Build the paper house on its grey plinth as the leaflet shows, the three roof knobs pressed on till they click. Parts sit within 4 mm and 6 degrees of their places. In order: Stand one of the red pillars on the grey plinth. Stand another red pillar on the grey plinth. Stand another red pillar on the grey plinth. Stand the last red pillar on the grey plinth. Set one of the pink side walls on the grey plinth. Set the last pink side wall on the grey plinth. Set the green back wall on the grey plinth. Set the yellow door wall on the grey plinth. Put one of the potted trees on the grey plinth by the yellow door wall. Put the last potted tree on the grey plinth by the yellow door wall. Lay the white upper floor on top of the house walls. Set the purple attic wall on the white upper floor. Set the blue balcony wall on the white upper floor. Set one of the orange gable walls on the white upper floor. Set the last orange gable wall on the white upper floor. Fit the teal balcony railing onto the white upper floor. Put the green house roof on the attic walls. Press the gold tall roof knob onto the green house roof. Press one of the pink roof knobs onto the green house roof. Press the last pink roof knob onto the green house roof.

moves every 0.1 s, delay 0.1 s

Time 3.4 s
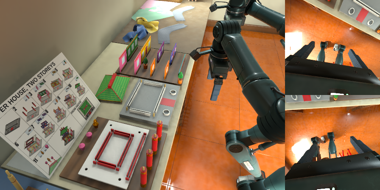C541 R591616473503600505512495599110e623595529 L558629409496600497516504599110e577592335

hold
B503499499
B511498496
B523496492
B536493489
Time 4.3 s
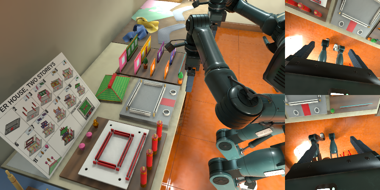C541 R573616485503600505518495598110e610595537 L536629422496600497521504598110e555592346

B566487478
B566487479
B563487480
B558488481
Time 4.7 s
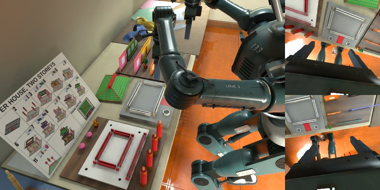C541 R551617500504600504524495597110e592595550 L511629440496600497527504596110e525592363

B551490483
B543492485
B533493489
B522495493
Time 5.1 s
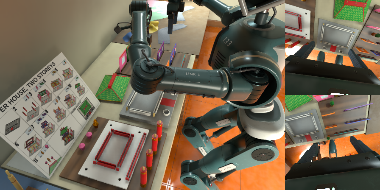C541 R536617513504600504528495596110e578595562 L492629455496600497532504595110e501592378

B510498497
hold
hold
hold
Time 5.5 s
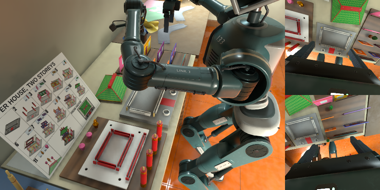C541 R533616516504600504529495596110e574595565 L489629458495600497533504594110e495592382

hold
hold
hold
R499497502500502500500 L501495497500499500500
R498495504500505500500e503494501 L503492494500497500500e502490494
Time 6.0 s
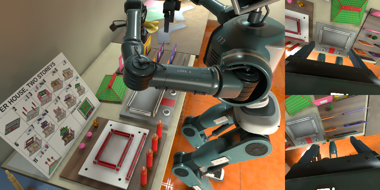C541 R533616516504600504529495595110e574595565 L489629458495600497532504595110e496592382

R497495508500509500500e507490502 L507493486500492500500e505481483
R495498511500514500460e511489503 L511497477500488500460e507480474
R493500514500517500460e513488503 L514502470500485500460e508488467
R493501516500518500460e515486503 L514507467500483500460
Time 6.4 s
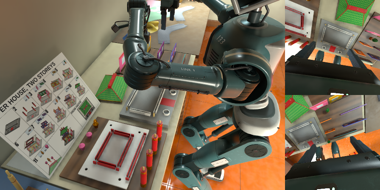C541 R532615519505600503544495590105e577592566 L492627450495600497520504598100e497586375

R493503516500519500460e515487503 L514511465500481500460
R493504516500519500460e513488502 L514513463500481499460
R493505516500519500460e510494502 L514515463500482499468
R493506516500519501460 L514515463500482499500
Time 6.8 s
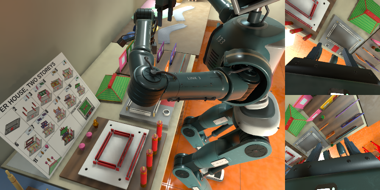C541 R529616525506600501567495574069e582586566 L497631434497600496493504600064e501587360

R493507516501519501466 L514515464499482500500
R492506516501519500500 L513516464499482500500
R492506515500519500500 L513517465500482500500
R492506514500519500500 L513518465500482499500
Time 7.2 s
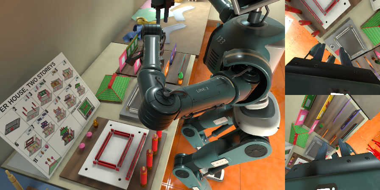C541 R526619531506600500585495553033e584587567 L503638418498600495467504594046e508591344

R493506515500519500500 L515518465500482499500
R493506516500519500500 L516520466500482500500
R493506516500519500500 L514523469499484500500
R493506516500519500500 L510526473499487500500
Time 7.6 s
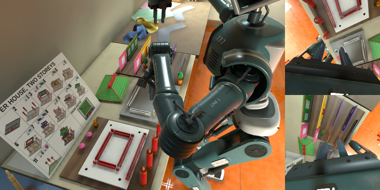C541 R523621537506600498596495527030e585588568 L509646403499600495443503582046e519597329

R492507517500519500500 L505523483500492500500
R492508516501519500500e501499500 L502518493500496500500
R492509516501519500500 L501511499
R493509516500519501500 L500507500
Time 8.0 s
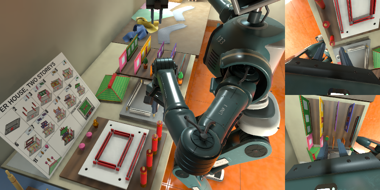C541 R520625542505600497600495499030e585589568 L511655396500600495435504576046e528601322

R494511515500518500500 L500504499
R495512514500516500500
R495511510500511500500 L500501500
R497510507500507500500
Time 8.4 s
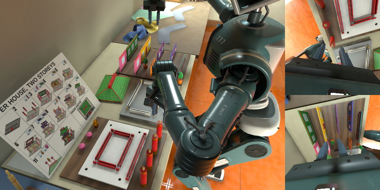C541 R517629548504600496596495474030e585590568 L511657396500600495435504576046e528602322

R498506503 L500500500
hold
R500500500
hold
L500501500
L501505501
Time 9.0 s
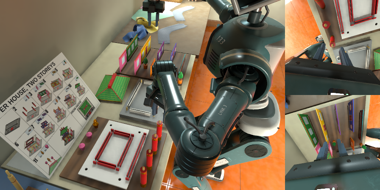C541 R516631549504600496595495470030e585591568 L511657396500600495435504576046e528602322

L501511501500500500491
L501519500
L501525499
L500527500
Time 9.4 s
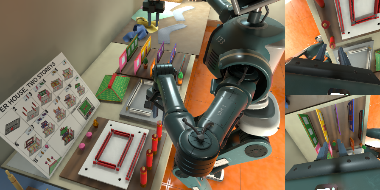C541 R516631549504600496595495470030e585591568 L511661396500600495435504576037e528603322

L499526500e497503502
L499521501
L500514501
hold
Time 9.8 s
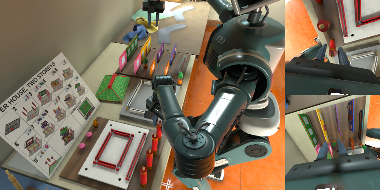C541 R516631549504600496595495471030e585591568 L511672396500600494435504576037e527605323

L500502500
hold
L500500500500500500463
hold
hold
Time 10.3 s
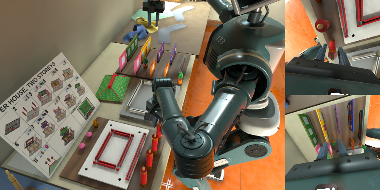C541 R516631549504600496595495470030e585591568 L511674396500600495435504576036e527606323

hold
hold
hold
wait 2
L499493500
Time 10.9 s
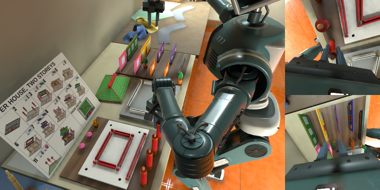C541 R516631549504600496595495470030e585591568 L511674396500600495435504576021e527606323

L499485501
L499476506
L498471513
L496474529
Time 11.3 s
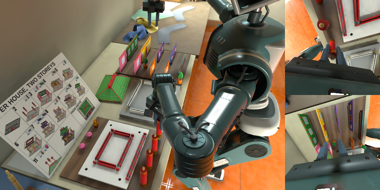C541 R516631549504600496595495471030e585591568 L511668397499600495435504576021e526604323

L494482544
L491489552
L490493554e460493555
L489495555e467492555
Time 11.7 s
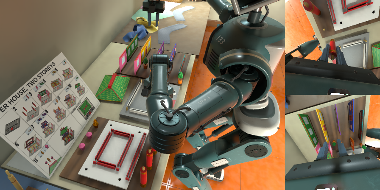C541 R516631549504600496595495470030e585591568 L508660413500600494435504576021e511601338

L488496556e473492557
L487495555
L488494554
L489496554
